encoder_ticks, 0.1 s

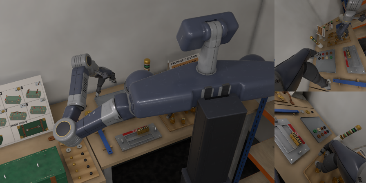R joints 39 47 -113 107 11 -62 56, 377 8 889, 1 0 -100, 84 54 1, 10, tips 15 29 124, 16 64 125, 7 44 71, -10 40 65, -22 40 58. L joints 85 69 -71 107 95 -82 -33, 404 301 1105, 0 0 -100, -63 78 0, 96, tips 15 12 123, 21 -106 124, 4 -106 125, -13 -107 122, -28 -104 102. Torso joints 684. Base. Camera -804 438 2147, 73 -17 -66, -23 -97 0
2487,2582,757,3262,2178,1346,2687,10,15,29,124,16,64,125,7,44,71,-10,40,65,-22,40,58,3020,2832,1237,3269,3129,1110,1671,96,15,12,123,21,-106,124,4,-106,125,-13,-107,122,-28,-104,102,684,0,0,2048

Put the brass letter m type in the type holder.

2582,2659,696,3270,2250,1461,2617,10,15,29,124,15,63,125,7,44,73,-10,40,65,-22,40,58,3020,2831,1235,3269,3127,1110,1670,96,15,12,123,21,-106,124,4,-106,125,-13,-107,122,-28,-104,102,685,0,0,2048
